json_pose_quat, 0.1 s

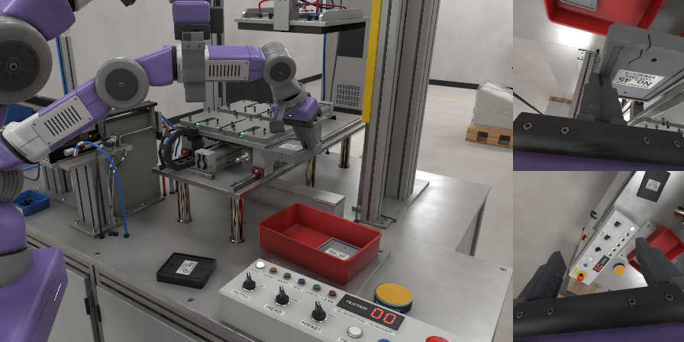R 429 3 505, 0 0 -100, 0 100 0, 94. L 698 275 313, 43 29 -86, -64 76 -6, 4. Camera 406 -690 641, 16 91 -37, 99 -17 0
{"right": {"position": [0.429, 0.003, 0.505], "rotation": [0.000, 0.000, 1.000, 0.000], "gripper": 0.094}, "left": {"position": [0.698, 0.275, 0.313], "rotation": [0.260, -0.337, 0.903, 0.062], "gripper": 0.004}}

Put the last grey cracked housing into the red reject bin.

{"left": {"position": [0.708, 0.269, 0.264], "rotation": [0.257, -0.331, 0.905, 0.068], "gripper": 0.000}}
